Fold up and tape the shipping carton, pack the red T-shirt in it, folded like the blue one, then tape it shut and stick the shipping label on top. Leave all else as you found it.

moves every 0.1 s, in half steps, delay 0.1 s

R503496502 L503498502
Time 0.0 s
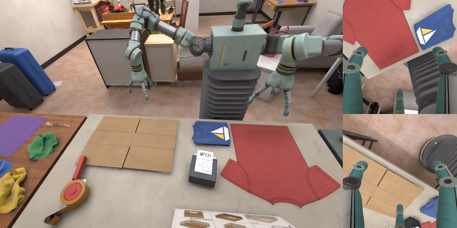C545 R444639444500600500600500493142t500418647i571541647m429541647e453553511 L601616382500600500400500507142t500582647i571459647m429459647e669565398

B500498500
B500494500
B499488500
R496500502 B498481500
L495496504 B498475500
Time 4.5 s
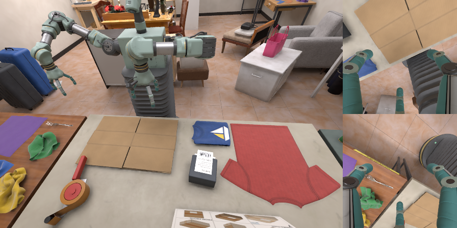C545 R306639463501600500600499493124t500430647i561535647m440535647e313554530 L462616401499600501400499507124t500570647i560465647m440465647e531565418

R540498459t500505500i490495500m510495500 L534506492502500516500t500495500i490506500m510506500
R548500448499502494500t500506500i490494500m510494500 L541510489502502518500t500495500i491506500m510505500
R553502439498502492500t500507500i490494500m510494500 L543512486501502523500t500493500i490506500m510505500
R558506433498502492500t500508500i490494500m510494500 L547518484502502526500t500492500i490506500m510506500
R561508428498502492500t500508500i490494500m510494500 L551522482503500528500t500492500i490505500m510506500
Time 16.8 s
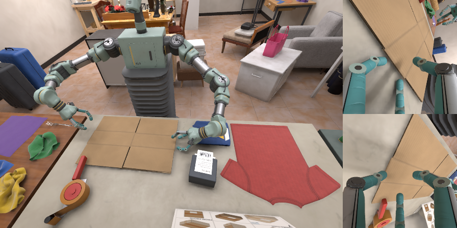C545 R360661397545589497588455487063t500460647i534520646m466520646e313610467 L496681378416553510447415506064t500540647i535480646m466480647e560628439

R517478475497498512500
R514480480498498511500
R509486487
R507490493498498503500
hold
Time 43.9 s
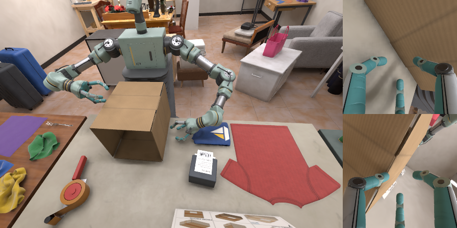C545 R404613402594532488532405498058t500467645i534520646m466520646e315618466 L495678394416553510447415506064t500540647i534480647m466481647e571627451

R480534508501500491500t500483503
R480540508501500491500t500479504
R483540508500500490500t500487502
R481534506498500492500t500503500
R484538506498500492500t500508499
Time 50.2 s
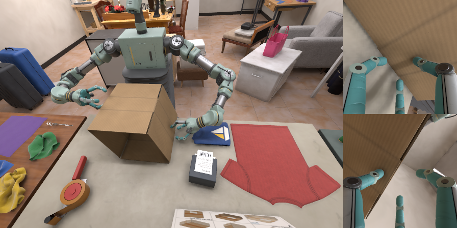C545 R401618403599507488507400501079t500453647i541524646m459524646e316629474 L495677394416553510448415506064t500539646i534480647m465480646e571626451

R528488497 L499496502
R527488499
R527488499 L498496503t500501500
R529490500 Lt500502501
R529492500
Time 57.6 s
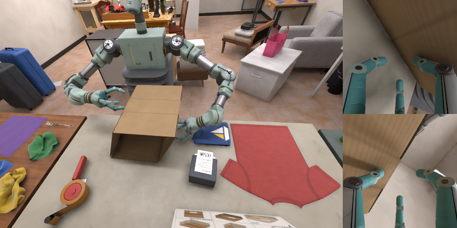C545 R425620400599507488507400501078t500453647i541524646m459524646e325634462 L495677394416553510447415506064t500540647i534480647m465480646e571626451

R474490506
R474490506
R474490506
R474490506
R472490505
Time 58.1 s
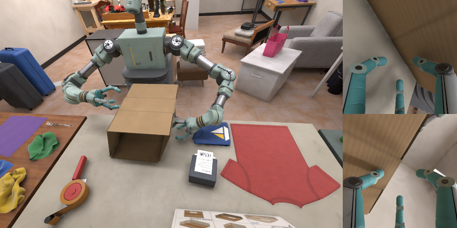C545 R420619401599507487507400501078t500453647i541524646m459524646e322632465 L495676394416553510447415506064t500540647i534480647m465480646e571626451

R472490505
R472492505
R474494506
R474494506
R472494505
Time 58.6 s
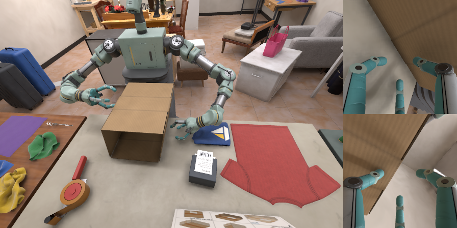C545 R414617401599507487507400501078t500453647i541524646m459524646e320631468 L495676394416553510447415506064t500540647i534480647m465480646e571626451

R472494505
R472494505e496502509
R472494505
R472496505
R474498506
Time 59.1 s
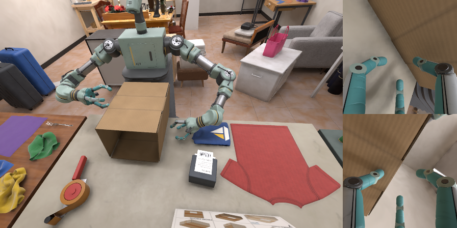C545 R408617402599507487507400501078t500453647i541524646m459524646e318630471 L495677394416553510447415506064t500540647i534480647m465480646e571626451

R474498506
R474498506
R474498506
R475498505
R478498504
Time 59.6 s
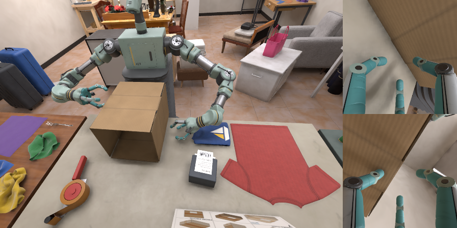C545 R401617403599507487507400500078t500453647i541524646m459524646e315629474 L495676394416553510447415506064t500540647i534480647m465480646e571626451

R481498504
R482498505
R487498505
R489498505
hold
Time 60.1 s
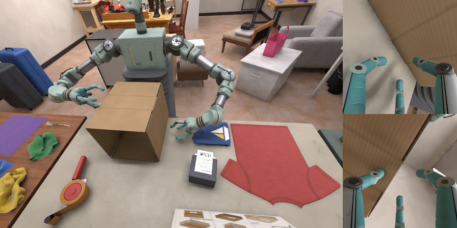C545 R398617403599507487507400501078t500453647i541524646m459524646e314628476 L495676394416553510447415506064t500540647i534480647m465480646e571626451

R496498502
hold
hold
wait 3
Rt500505499i496498500m504497500 L501494503499500502500
R502498501499500497500 L499492502499500504500
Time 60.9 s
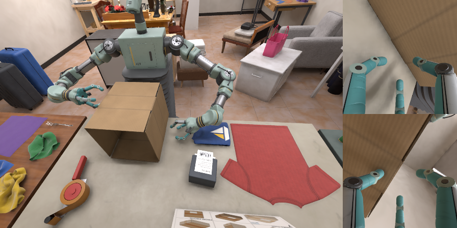C545 R397617403599507488507400501078t500453647i541523646m459524646e314628476 L495676394416553510447415506064t500540647i534480647m465480646e571626451

R503500502t500505499i496498500m504498500 L499484502502500508500
R503502502499500494500t500504500i496498500m504498500 L499478502501500513500
R503502502498500492500t500506499i493496499m507496499 L497470501503500517500
R504504501500500490500t500513498i483490496m517490496 L494466501503500521500
R504504501500500490500t500519495i477487492m523487492 L492464502503498524500
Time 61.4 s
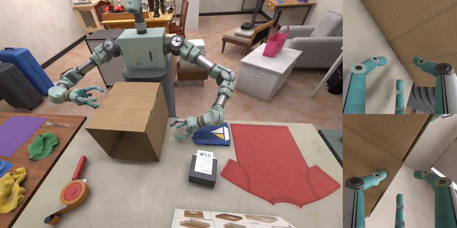C545 R397618403599503488503400501061t500461646i533519646m467519646e315630476 L494673394412546510454411505064t500540647i534480647m465480646e571627452

R504504501498498489500t500496501i504502501m496502501 L489464502502498526500
R506504502499498487500t500488503 L489466502502498526500
R506504502499498487500t500485504 L486466500502500526500
R506504502499500487500t500492501 L483468503504500527500
R506506502498500489500t500496501 L479470503502500526500
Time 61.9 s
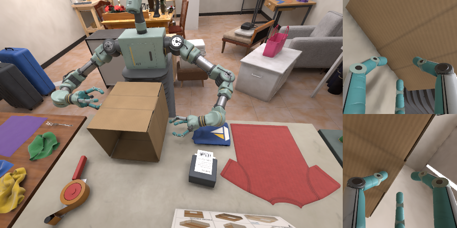C545 R398619403599495489495400501062t500459647i533519646m467519646e318635476 L491665393405529510471404503064t500540647i534480647m465480646e570630452

R507506500498500489500 L476472503503500524500
R507504500498500489500t500499500 L472474503503500524500
R507504500499500487500 L466476504503500524500
R506504502499500487500t500501499 L463478504503500524500
R504504501500500490500t500502499 L465480505503500521500
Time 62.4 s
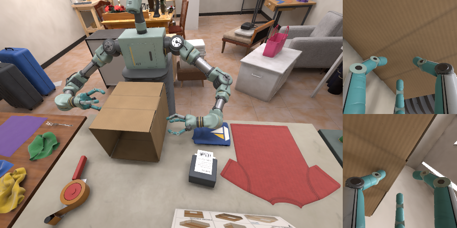C545 R400620402598486489486401503065t500457647i534520646m466519646e320639477 L485659394401511511489401501064t500540647i534480647m465480646e566635452

R504504501498500492500 L471482504502500518500
Rt500502500 L478488504
L483492503500500507500
hold
hold
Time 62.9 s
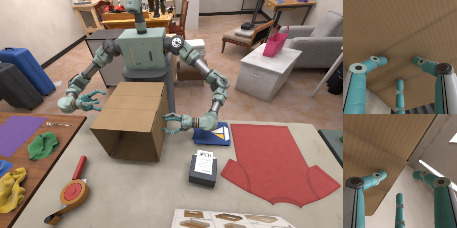C545 R400621402598481489482402503063t500460646i534520646m466519646e322642477 L480657394401501511499400500063t500539646i534480647m465480646e564638451

hold
L498496503500500500500t500501500
Lt500502500
hold
Rt500501500 Lt500502501
R501498503t500501501 Lt500502501
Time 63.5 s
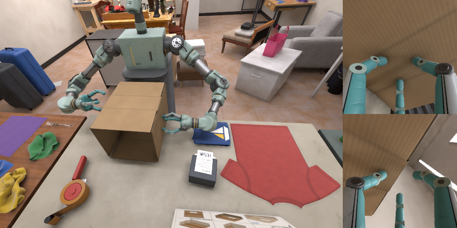C545 R400621402598482489482402503063t500460646i534520646m466519646e322641477 L480656394401500511500400500063t500539646i534480647m465480646e564639452

R502500501 Lt500503501
R502504501
R503506502
R502510504
R502512504500498500500
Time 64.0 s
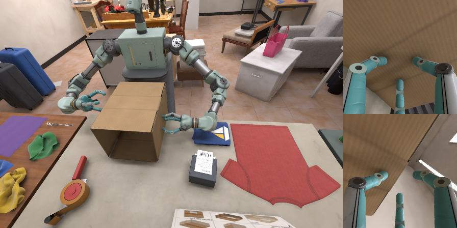C545 R400622402598482489482402503062t500462647i534520646m466519646e322642477 L480656394401500511500400500064t500539647i534480647m465480646e564639452

R501514503t500497500 Lt500503501
R502512501
R502512501
R502512501t500496500
R501514503 Lt500502500
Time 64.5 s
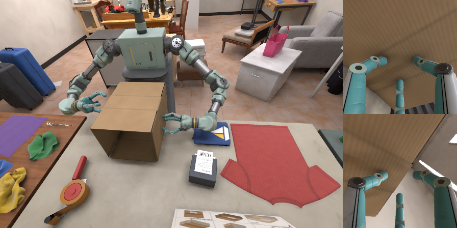C545 R400625402598482490482402503062t500462646i534520646m466519646e323643477 L480656394401500511500400500064t500540647i534480647m465480646e564639452

R502514504t500496500
R502512504
R503512502
R502512501501500503500t500496501
R502512501 L499498502
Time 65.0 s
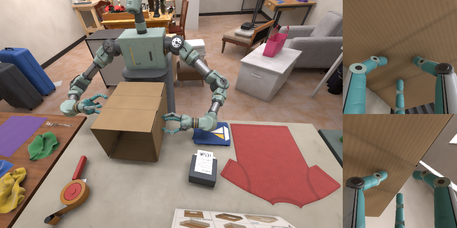C545 R400628402598482490482402503063t500461646i534520646m466519646e323644477 L480656394401500511500400500064t500540647i534480647m465480646e564639452

R502512501
R502512501
R502512501t500497501 Lt500501500
R502512501
R502512501
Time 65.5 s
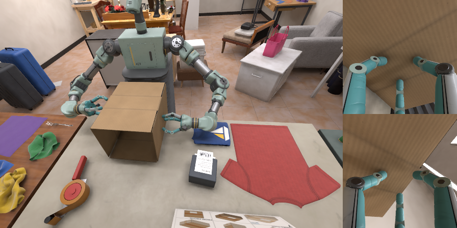C545 R400631402598483489483401502063t500460646i534520646m466519646e323644477 L480656394401500511500400500064t500541647i534480647m465480646e564639451

R503512502
R503512502
R503512502501500503500
R502514501 Lt500500501
R502514501501500503500
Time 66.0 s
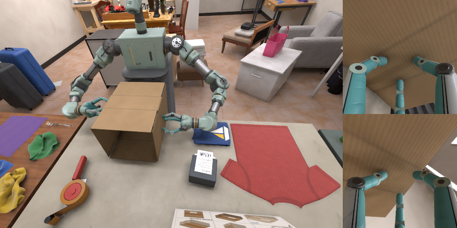C545 R400634402598484490484401502063t500461647i534520646m466519646e324645477 L480656394401500511500400500064t500540646i534480647m465480646e564639451

R502512501501500503500
R503512502t500495501
R503512502501500503500
R503512502
R503512502501500503500
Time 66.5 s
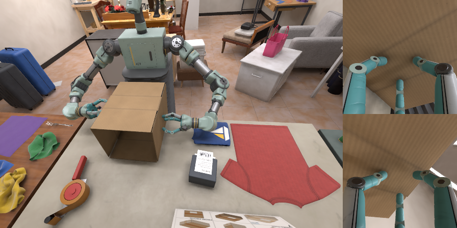C545 R400638402598486489486401502063t500461647i534520646m466519646e324645478 L480656394401500511500400500064t500540647i534480647m465480646e564639451

R503512502
R504514501501500503500
R504514501501500503500
R504514501 Lt500500499
R503512502501500503500
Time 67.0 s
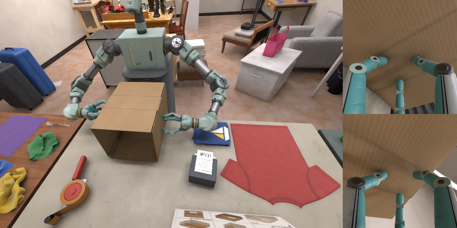C545 R400641402599489489489401502063t500461647i534520646m466519646e324646478 L480656394401500511500400500064t500540647i534480647m465480646e564639451

R503512502501500503500t500494500
R503512502
R504512501501500503500
R506512502t500497501 Lt500500501
R506512502499500504500
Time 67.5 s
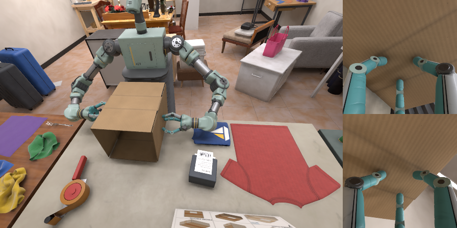C545 R400644402599491489491400501064t500458646i534520646m466519646e324646478 L480656394401500511500400500064t500540646i534480647m465480646e564639451

R505514503t500497501
R505514503499498504500
R504514501
R504512501501500503500
R506512502501500503500
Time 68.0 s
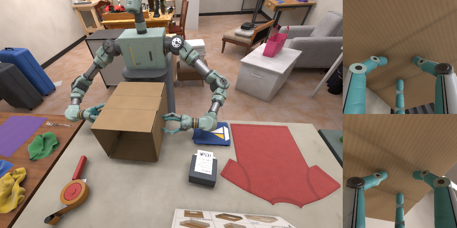C545 R400647402599494490494400501063t500461646i534520646m466519646e324646477 L480656394401500511500400500064t500540647i534480647m465480646e564639451

R506512502501500503500t500496501
R506512502501500503500 Lt500499500
R504512501501500503500 Lm501501501
R504512501501500503500
R506512502501500503500
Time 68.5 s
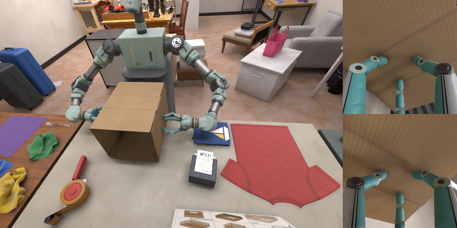C545 R401650402599497490497400501064t500459647i534520646m466519646e325646477 L480656394401500511500400500064t500540647i534480647m465480647e564639451

R506510502t500497501
R506510502499500502500
R505508503499500502500
R505506503
R505504503
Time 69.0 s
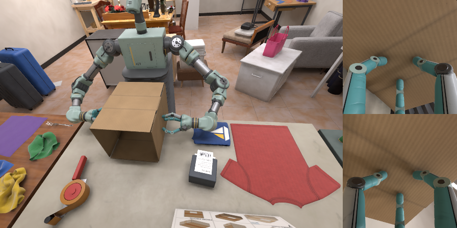C545 R401652402599499489499400501063t500461647i534520646m466519646e325646477 L480656394401501511500400500063t500540647i534480647m465480647e564638451

R506502502500500500500
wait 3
Rt500495501
R506498502 L496496502
R508498503m500501500
L493496503
Lt500501499m500500499
R508498503m499501501
hold
Rt500494501 Lm501500500
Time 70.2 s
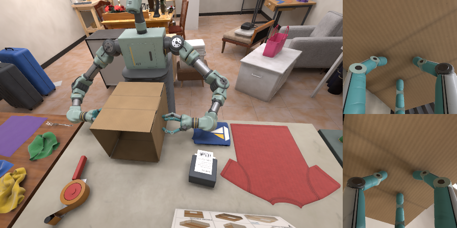C545 R401653401599499489500400501063t500461647i534520646m466520646e325646477 L480656394401501511499400500064t500540646i534480646m465480646e564638451

Lt500499500i498501500m501501500
Lt500496500i494504499m506503500
R509498501500498500500 L493496503t500493499i490506498m510506499
R509496501 Lm509505499
Rt500496500 L493494503t500497500i497502500m506504500
R508492503t500499500 L493492503t500501501i503499501m501501501
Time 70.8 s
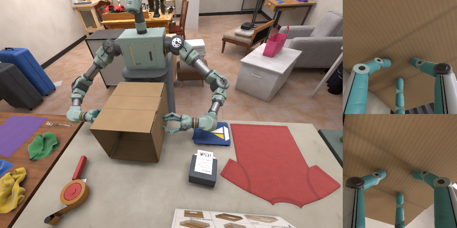C545 R402653401599500489500400501066t500457647i534520646m465520647e325646477 L480656394401501511499400500048t500534645i526485645m472483645e564638451

R508490506t500498500 L493490503t500503501i505497501m498500501
R508488506t500504499i496498499m505498499 L493488503t500504501i505497501m497499501
R508486506t500509498i491495498m510496498 L493486503m496498501
R508484503t500513497i487492496m515493496 L493482503t500504501i503498501
R506482502i490495498m512494498 L493482503
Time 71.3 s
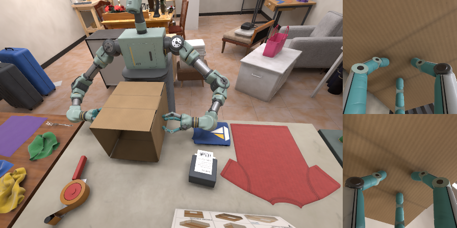C545 R402652401599500489500400501056t500461646i529517645m469517645e324646477 L480655394401501511499400500055t500536646i531482646m469482645e564638451

R507480500t500505500i498499500m504498500 L494480501i502499500m498499501
R507482500t500499501i504503502m496502502 L494482501t500503500i504499500m497499501
R507484500t500497502i507504502m493504502 L496484499i505499501m496499502
R508486498t500496501i507504501m493504502 L496486499i505499501m496499502
R509486497501498498500t500495502i506503502m493505502 L496486499502498501500t500501501i504499501
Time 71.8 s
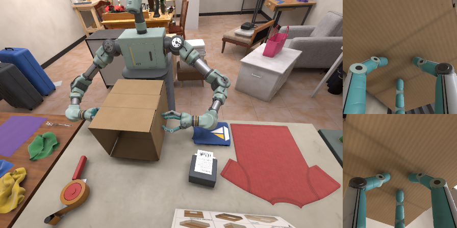C545 R402649401599500489500400501045t500467645i526515645m474514644e324645476 L480652393401501511499400500062t500540646i533480646m466480646e565637451

R512484496504498498500i505503502m494504502 L497486498504498501500
R512480496507498497500t500495502 L498482496506498502500
R513476495509500497500t500496501i504503501 L498478496509498501500m498500501
R513472492512500496500t500496501m496503501 L498474496513500502500
R511470491515498496500i504502501m496503501 L499470494516500498500
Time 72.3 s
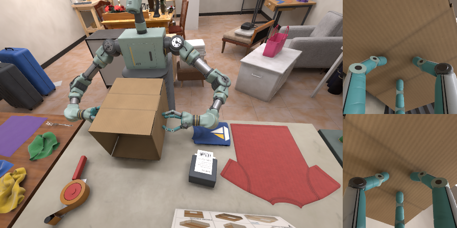C545 R403646399599500489499400495053t500465646i530517645m470516645e324643474 L481649392401501511499400495064t500539647i535480647m465479646e566635451

R512466489517498497500i504502501 L497466493517498500500t500501500
R512464489519498496500 L500464493520498499500m499501501
R513462487522500496500 L500462493523498499500
R515460488525500495500 L500460493526500498500
R513458487527500496500 L500460493527498499500
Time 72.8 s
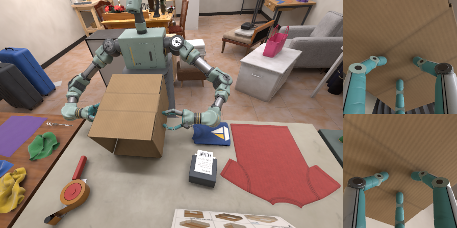C545 R404640396599500490498402480056t500463646i531518646m468517646e324640471 L482642390401501510497402480065t500540647i535479647m465479647e567631449

R513458487527498496500m498502501 L500458493527498499500i501501501
R515460486529498496500 L500460493530498499500m500502501
R515460486531500494500 L501458491531500497500i501501500
R515462486532500495500 L500462493533500498500
R515462486533500494500 L500462493533498498500
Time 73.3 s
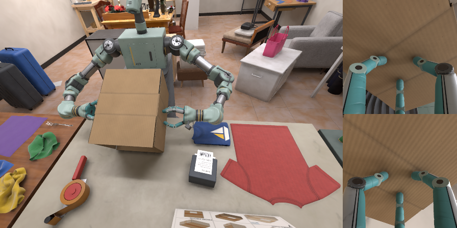C545 R405633393600500490496408462057t500463646i532518646m468518646e323637467 L484635388401501510495408461065t500540647i536480647m465480647e568628448

R515466486533498494500 L500466493534498496500i500501500
R515468486535498495500 L501468491534498496500m500501500
R515472486535498495500 L501472491536498498500
R513474487535500495500 L500474493536498498500t500499500i499500500
R513480487535500495500 L500478493537498496500
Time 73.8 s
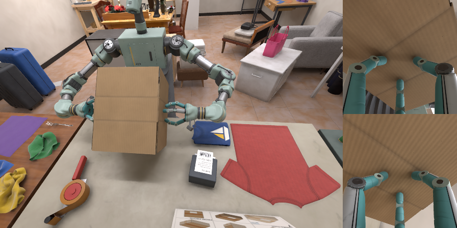C545 R407628390600500491494420440057t500463646i532518646m468518646e324633463 L485629385400500509494420440065t500540647i536480647m465480647e569623446

R513482487537500496500 L500482493537500496500
R513488487538500494500 L500486493538500497500
R512490489538500494500 L499490494537500499500m501501500
R512496489535500495500 L499494494536498498500i498501500
R512500489535500495500 L498498496536498498500
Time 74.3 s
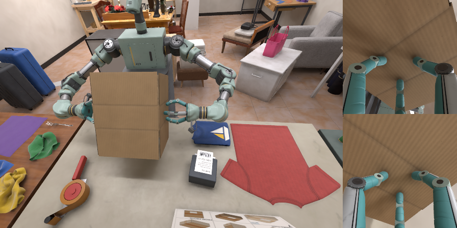C545 R408626387600500491492440420058t500463646i532518646m468518646e325630459 L487627383400500509493440420065t500540647i536480646m465480647e569621445

R511504491535500495500 L498502496534498496500
R512506493534500496500 L497504498534500496500
R512510493532500495500 L497506498534500496500m501500501
R511512495532500495500 L496510499533500498500i497500501
R509516497531500497500 L496514499533498498500
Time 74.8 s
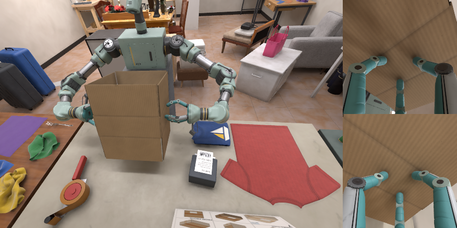C545 R409628385600500491492461408058t500463646i532518646m467518646e326629457 L488628382400500509492462408064t500540647i535480647m466480646e568620444

R509516497529500496500 L494516501530498499500i497500500
R508518498527500496500 L493516503528498497500
R507520500527500496500 L492518504526500498500
R507520500524500497500 L492520504526500498500
R506520502522500496500 L492520504523500499500m500499500
